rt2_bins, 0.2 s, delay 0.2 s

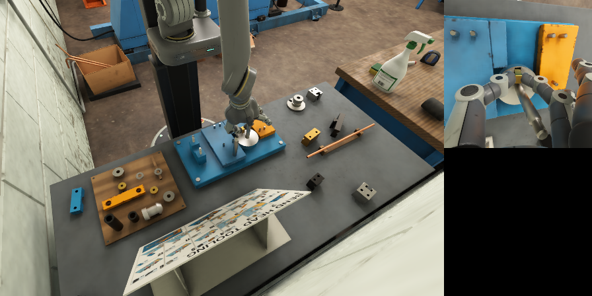R 506 61 82, -14 24 -96, 4 97 24, 6, tips 0 -15 175, 30 95 176, 0 14 177, -30 97 176. Base. Camera 967 -287 729, -51 29 -81, 47 88 2

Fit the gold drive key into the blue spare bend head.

0 126 130 126 119 114 129 255 128 128 128 128 128 128 128 128 128 128 128 128 128 128 128
